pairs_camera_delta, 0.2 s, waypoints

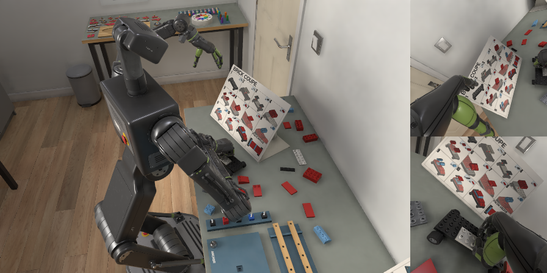R 88 88 1413, 18 65 73, 77 -56 31, 0, tips 18 39 105, 19 57 108, 7 43 72, -10 41 64, -21 40 58. L 10 -332 1449, 5 74 67, -99 -6 14, 96, tips 15 12 123, 21 -106 124, 4 -106 125, -13 -107 122, -28 -104 102. Base. Camera 1061, -5 -74 -68

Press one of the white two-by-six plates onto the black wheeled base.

R: position x=+1 y=+3 z=+1 rotation rx=-0.3 ry=+0.2 rz=-0.1 grip=+2 thumb thumb_x=+0 thumb_y=-5 thumb_z=+5 index index_x=+0 index_y=+0 index_z=+0 middle middle_x=+0 middle_y=+0 middle_z=+2 ring ring_x=+0 ring_y=+0 ring_z=+1 little little_x=+0 little_y=+0 little_z=+1 | L: position x=+0 y=+0 z=+1 rotation rx=+0.0 ry=-0.1 rz=+0.1 | base forward=+0 left=+0 turn_left=+0.0
